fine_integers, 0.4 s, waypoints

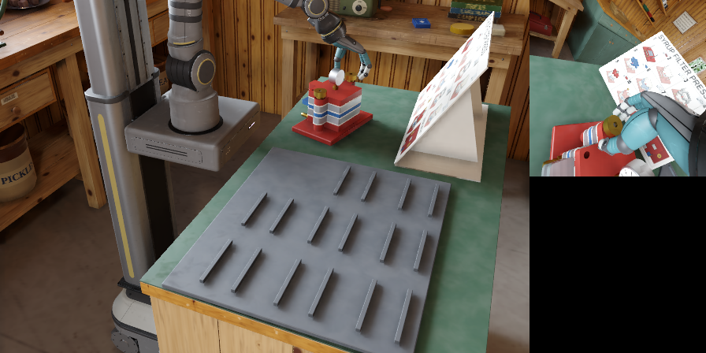R 436 172 124, -1 -1 -100, 91 42 -1, 45, tips 13 10 105, 18 67 105, 3 68 105. Base. Camera 728 -1112 657, -32 77 -55, 92 38 -1
43592,17152,12427,-16881,-26490,154,4455,1308,1044,10484,1829,6727,10529,302,6792,10525,0,0,0

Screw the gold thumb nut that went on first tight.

43729,17334,12510,-25486,-18422,20,4498,1316,1045,10488,1828,6744,10530,303,6797,10521,-1,-2,0
